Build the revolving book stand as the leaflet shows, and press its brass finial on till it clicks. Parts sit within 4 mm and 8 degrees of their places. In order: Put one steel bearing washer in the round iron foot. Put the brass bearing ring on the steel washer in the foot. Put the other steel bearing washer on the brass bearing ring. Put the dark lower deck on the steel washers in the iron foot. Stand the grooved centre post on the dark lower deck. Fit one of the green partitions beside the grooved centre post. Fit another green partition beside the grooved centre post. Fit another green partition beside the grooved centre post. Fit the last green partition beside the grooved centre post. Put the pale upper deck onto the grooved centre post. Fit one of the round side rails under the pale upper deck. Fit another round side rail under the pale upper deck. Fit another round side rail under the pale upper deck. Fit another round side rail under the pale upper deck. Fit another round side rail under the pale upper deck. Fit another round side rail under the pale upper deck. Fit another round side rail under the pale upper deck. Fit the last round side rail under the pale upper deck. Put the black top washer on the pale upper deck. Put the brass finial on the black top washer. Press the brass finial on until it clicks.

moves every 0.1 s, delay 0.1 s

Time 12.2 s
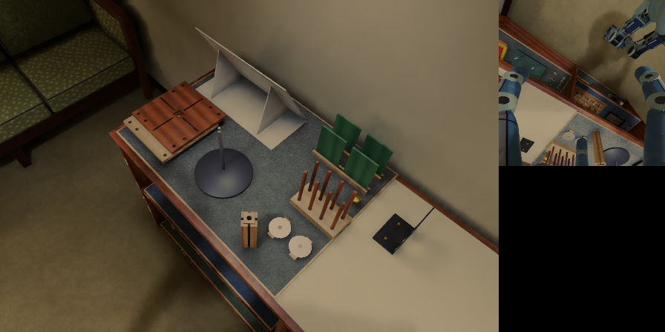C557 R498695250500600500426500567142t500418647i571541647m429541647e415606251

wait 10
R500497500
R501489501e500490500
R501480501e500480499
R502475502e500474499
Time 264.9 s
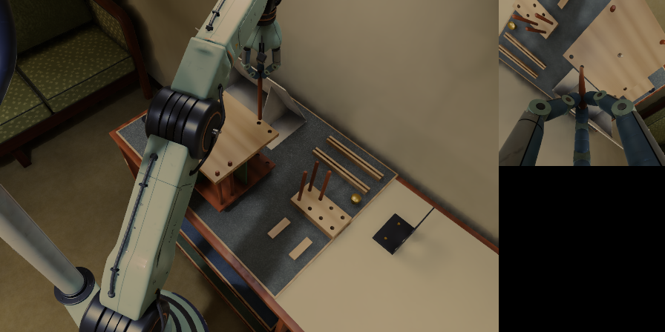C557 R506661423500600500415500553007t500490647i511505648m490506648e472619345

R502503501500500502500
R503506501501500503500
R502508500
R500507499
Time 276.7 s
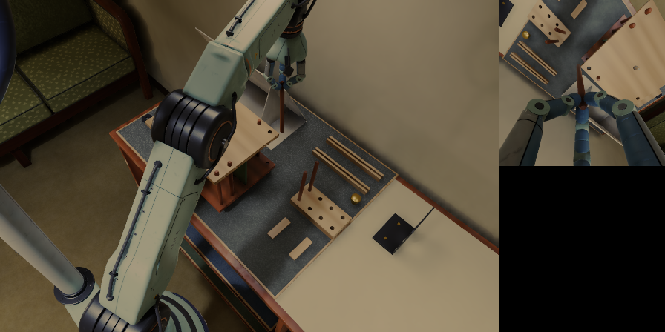C557 R518661414500600500415500553007t500490646i510506648m490506648e476614338

hold
R500500500
hold
hold
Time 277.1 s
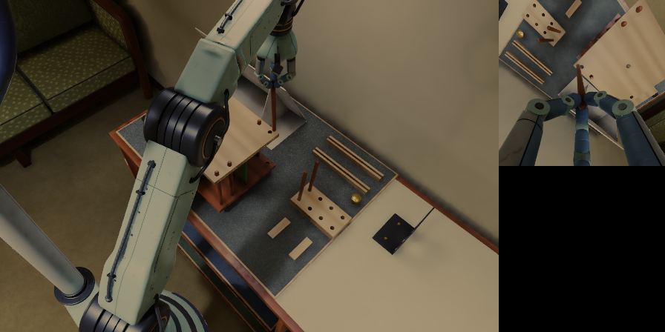C557 R514661415500600500415500553007t500490646i510506648m490506648e474613338

R501501500502500502500
R502503499503500504500
R502503498504500504500
R502503499504500504500
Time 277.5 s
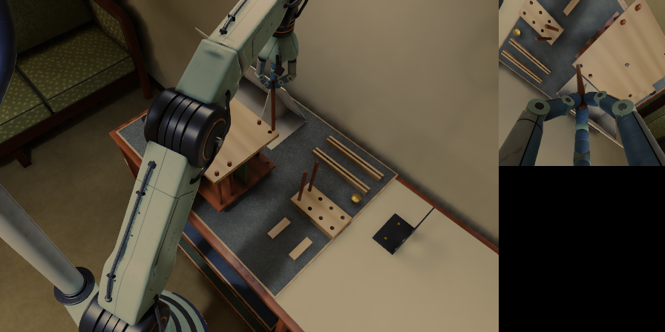C557 R514662414497600502415496553007t500490646i510506648m490506648e475612337

R501502499
R500503500
R500504501
R500504500
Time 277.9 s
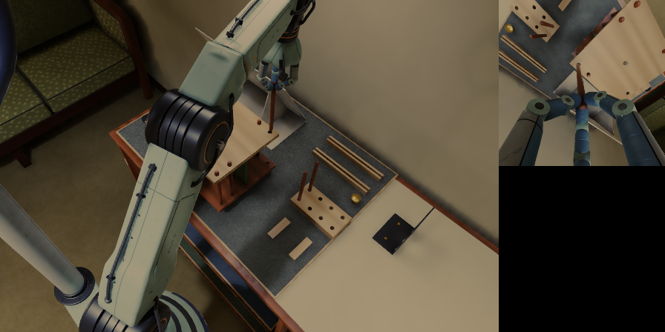C557 R514663414493600506415491552007t500490646i510506648m490506648e475611335

R500505500
R500506500
R500507500
R500507500
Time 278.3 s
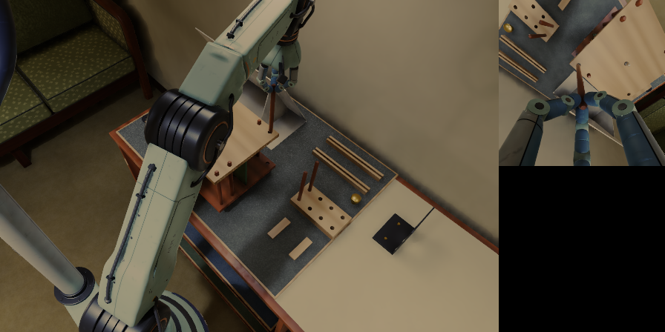C557 R514666414493600506415491552007t500490646i510506648m490506648e475611335

hold
hold
R500500500
hold
R500502500
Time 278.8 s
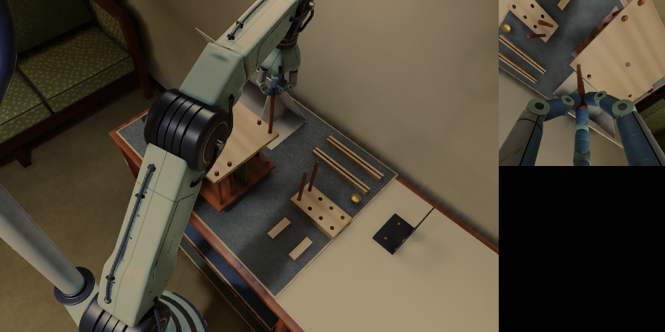C557 R514667414493600506415491552007t500490646i510506648m490506648e475611335

R500509500
R499519501
R499531501
R500541501
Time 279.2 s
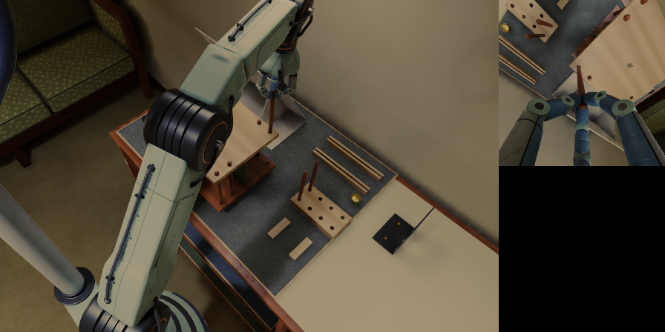C557 R514673414493600506415491552007t500490646i510506648m490506648e475611335

R500547500
R500549500
R500540500
R500529500
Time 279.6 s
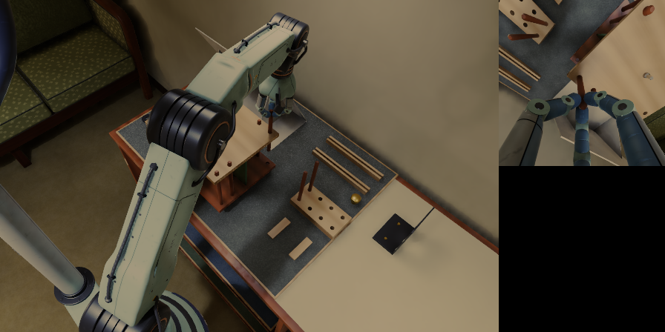C557 R514691414493600505415491552007t500490646i510506648m490506648e476612336

R500516500
hold
R500500500
hold
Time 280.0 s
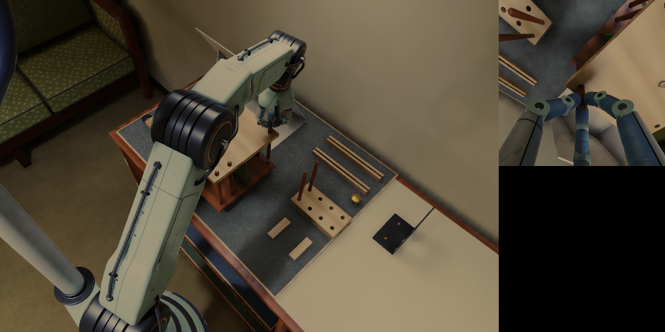C557 R514699414493600506415491553007t500490646i510506648m490506648e477613338

R500501500
R500505500
R500511500
R500514500
R500514500
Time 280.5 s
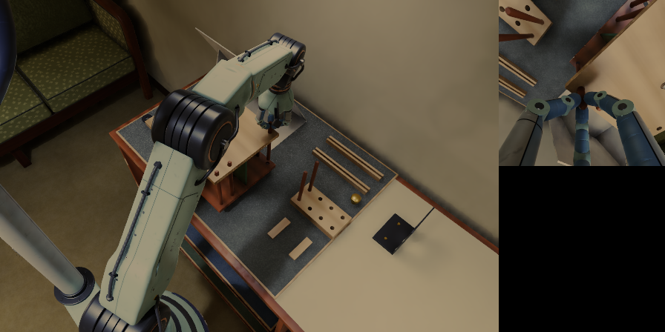C557 R514702414493600506415491553007t500490646i510506648m490506648e477614338

R500513500
R500510500
R500506500
hold
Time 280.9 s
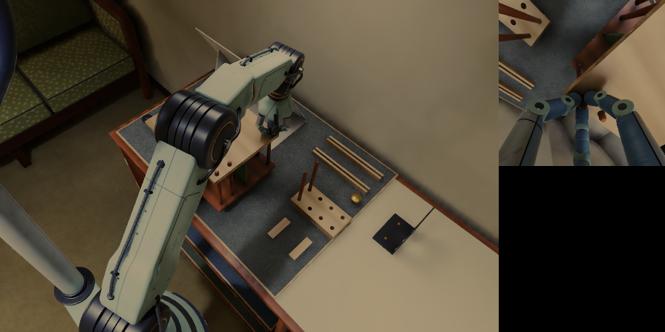C557 R514707414493600506415491553007t500490646i510506647m490506648e478615339

hold
hold
Rt500500501i499499499m501499499
Rt500499500i499500500m501500500
Rt500498500i502501500m498501500
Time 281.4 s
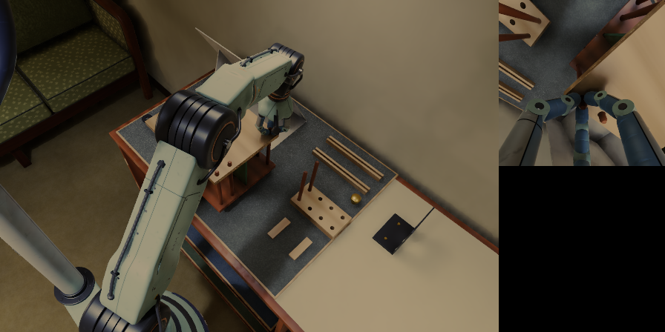C557 R514707414493600506415491553009t500489647i511506648m488507648e478615339

R500500500t500496499i503502500m497502500
Rt500494499i506504499m495503499
Rt500494500m495503499
hold
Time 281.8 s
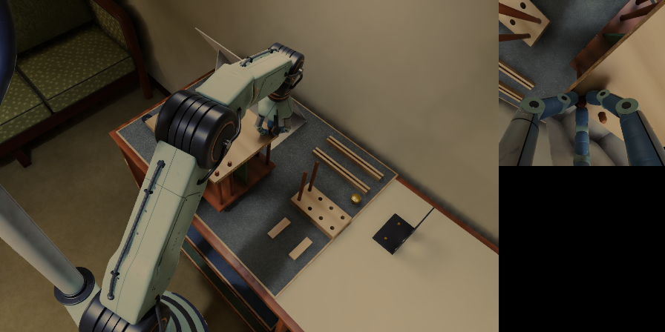C557 R514707414493600506415491553019t500484645i515509647m485509647e478615339

Rt500497501i501500500m499500499
Ri499499500m501499500
R500499500t500498501
R500498500t500498501
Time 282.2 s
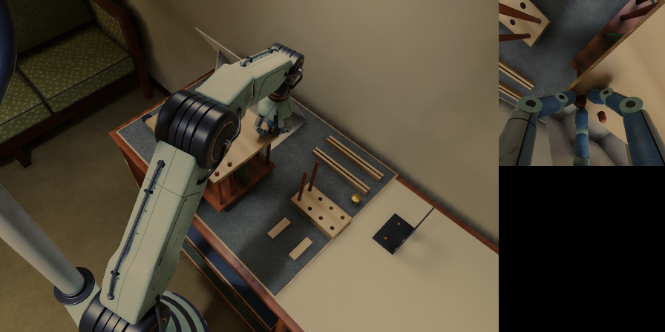C557 R514707414493600506415491553021t500482646i516509647m484509647e478615339

Rt500498501
R500499500t500500501
Rt500502500
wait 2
R505490496t500498500i502501500m498502500
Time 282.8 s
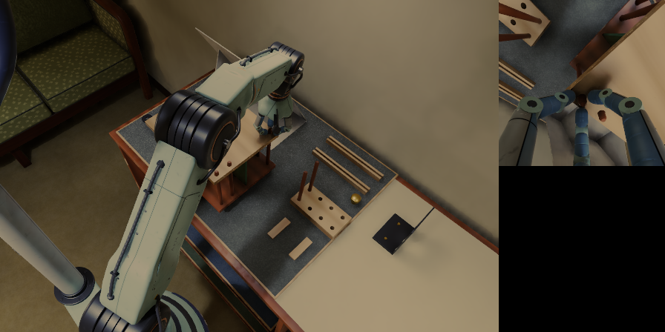C557 R514706414493600506415491553020t500482647i516509647m484509647e477615339

R510483489t500497500
R519488478
R527499469
R530509465499500499500
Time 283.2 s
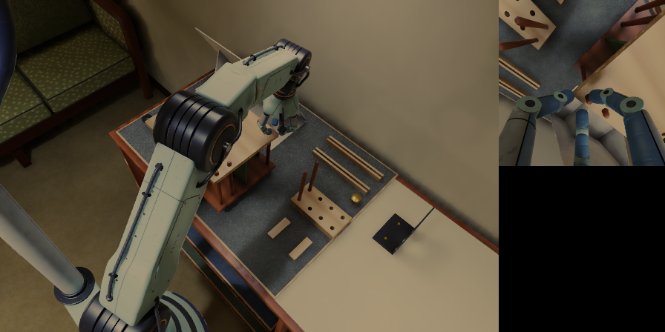C557 R520702408493600506415491553025t500479647i517510647m483510647e480612333

R529515465497500497500
R527518466496500496500
R524518468496500496500
R519515474497500497500
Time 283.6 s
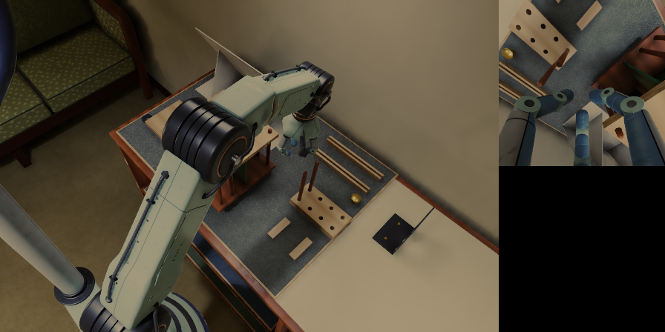C557 R533708393497600502415496553025t500479647i517510647m482511647e484611329

R514511481498500498500
R508506490
hold
hold
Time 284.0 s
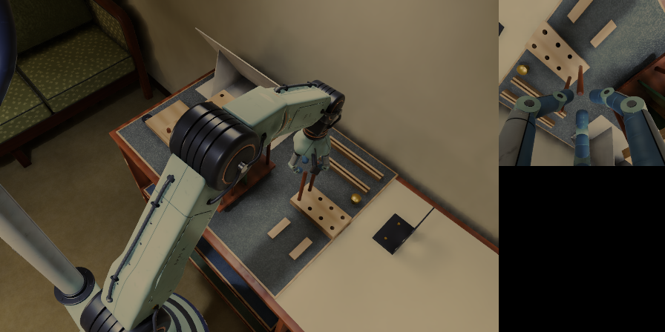C557 R538712386499600500415499553025t500479647i517510647m482511647e486611328

hold
R501507500
R502514500
R501518500
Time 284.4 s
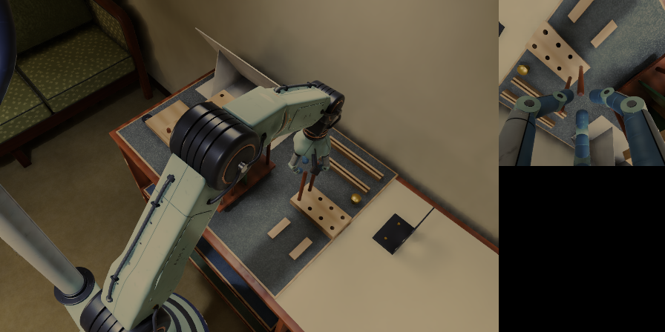C557 R538714386500600500415500553025t500479647i517510647m482511647e487612328

R500516500
R500511500
R500505500
hold
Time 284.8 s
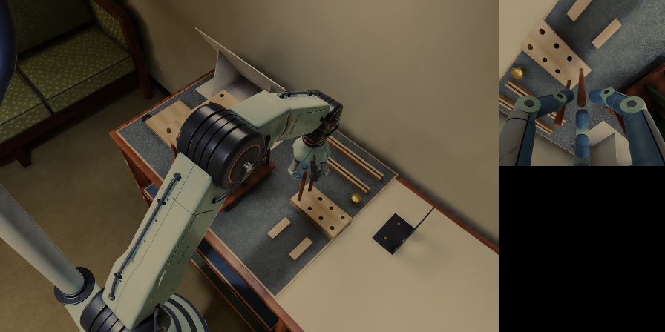C557 R538720386499600500415500553025t500479647i517510647m482511647e488614330

hold
Rt500511500i492495500m508495500
hold
Ri492496500m508495500
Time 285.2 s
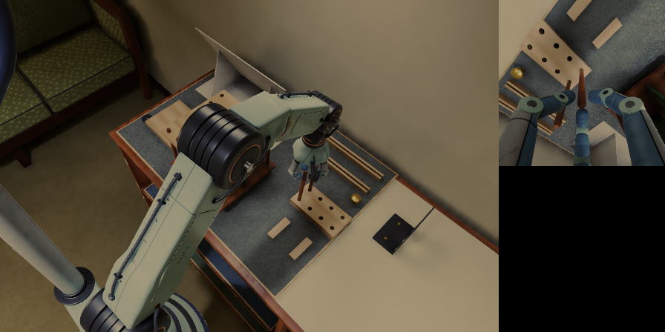C557 R538720386500600500415500553017t500485647i514508647m485509647e488614330

Rm504497499
Rt500503499i495497499m505496498
R500501500t500504498i492496497m508495497
Rt500506497i491495496m510494495
Rt500507496i489495494m512494494
Rt500509495i488495493m514493492
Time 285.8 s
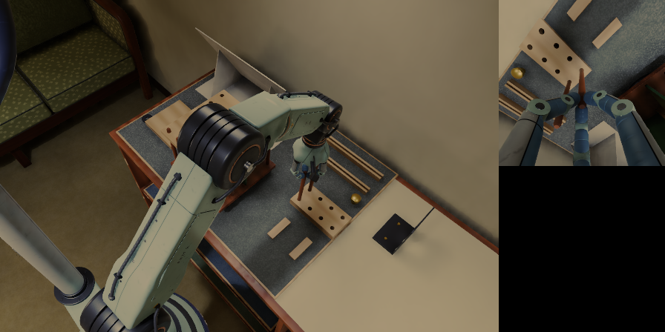C557 R538720386500600500415500553007t500489647i510505648m489506648e488614330

Rt500509495i487495492m515493491
hold
hold
R500487500
R500473500
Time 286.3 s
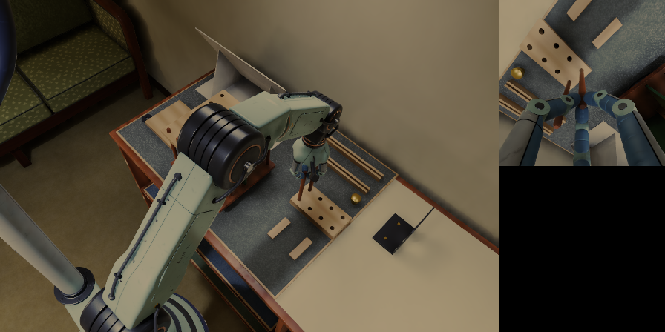C557 R538720386499600500415500553007t500489647i510505647m490506647e487613329

R498466502
R495464505
R489461512
R484457518
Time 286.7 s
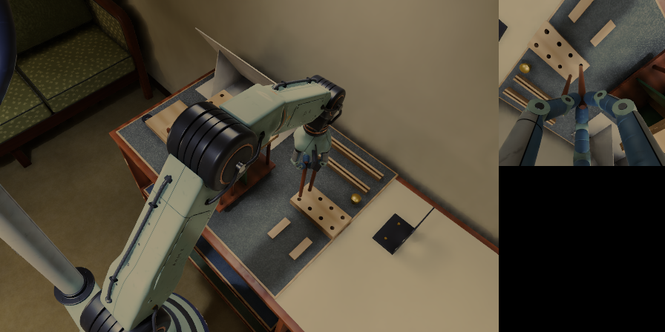C557 R537707387500600500415500553007t500489646i510505647m490506647e484609327

R482456521
R481454522
R481455521500500500500
R481454520
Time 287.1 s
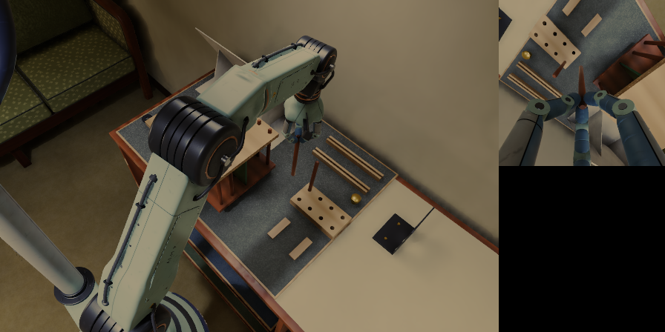C557 R529685397500600500415500553007t500489646i510505647m490506647e477606327

R482454521
R481455522
R478459525
R474464528
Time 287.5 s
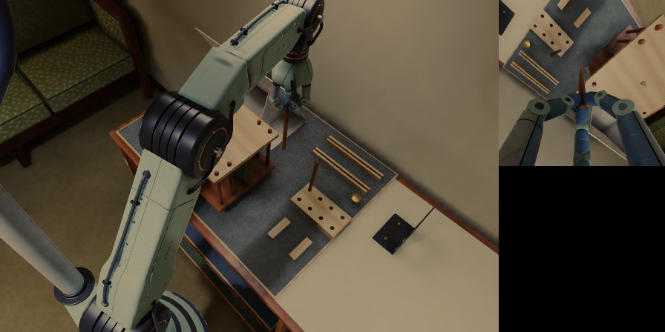C557 R521667405500600500415500553007t500489646i510505647m490506647e475607330

R470472532
R468481534
R472492530
R479498523
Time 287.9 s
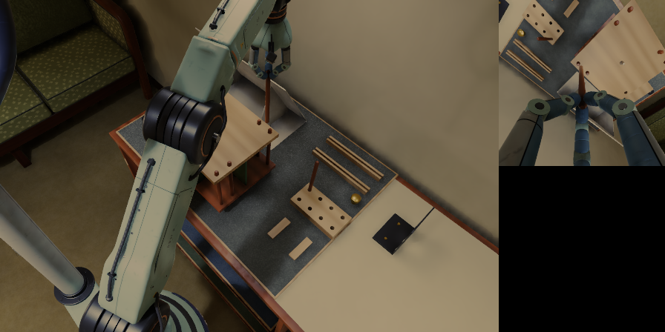C557 R507654419500600500415500553007t500489646i510505647m490506647e472618345

R488500512
R496501504
hold
hold
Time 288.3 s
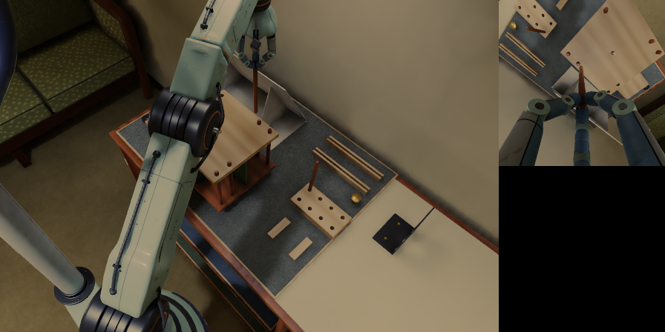C557 R503654424500600500415500553007t500489646i510505647m490506647e472622349

hold
B500503500
B500509500
B500516500
